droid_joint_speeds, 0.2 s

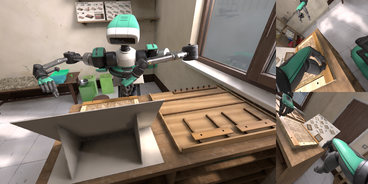R joints 107 122 -88 112 151 -55 -71, 419 -434 113, 36 32 -88, 66 58 48, 50, tips 15 2 124, 15 91 125, 6 44 74, -9 40 66, -21 40 59. L joints 127 48 -101 133 102 -48 -2, 374 -3 60, 0 2 -100, -11 99 2, 5, tips 15 -37 124, 23 -56 125, 6 -58 125, -10 -43 56, -22 -42 51. Torso joints 108. Base. Camera 1102 19 476, -87 5 -49, 9 100 -4

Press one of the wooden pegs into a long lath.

[0.00, 0.00, 0.00, 0.00, 0.00, 0.00, 0.00, 0.48, 0.000, 0.000, 0.000, 0.000, 0.000, 0.000, 0.000, 0.000, 0.000, 0.000, 0.000, 0.000, 0.000, 0.000, 0.000, 0.00, -0.01, 0.00, 0.02, -0.02, 0.01, 0.03, 1.00, 0.000, 0.000, 0.000, 0.000, 0.000, 0.000, 0.000, 0.000, 0.000, 0.000, 0.000, 0.000, 0.000, 0.000, 0.000, 0.000, 0.000, 0.000, 0.00]
